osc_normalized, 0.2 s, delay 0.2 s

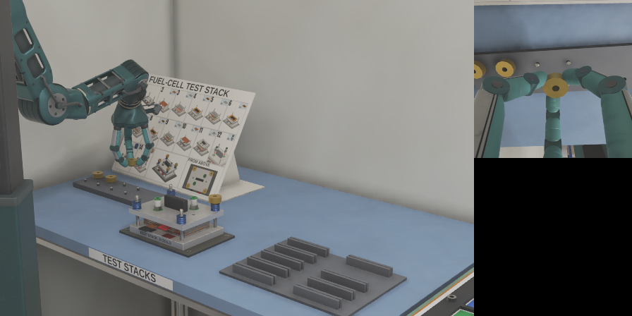R 461 -223 86, 1 0 -100, -96 -28 -1, 22, tips 0 -17 152, 18 11 152, -17 10 152. Base. Camera -1459 -525 641, 96 1 -27, 1 -100 0

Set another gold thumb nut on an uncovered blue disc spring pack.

[-0.244, -0.140, 0.028, 0.009, -0.011, 0.058, 0.90, 0.000, 0.000, 0.000, 0.000, 0.000, 0.000, 0.000, 0.000, 0.000, 0.000, 0.000, 0.000]
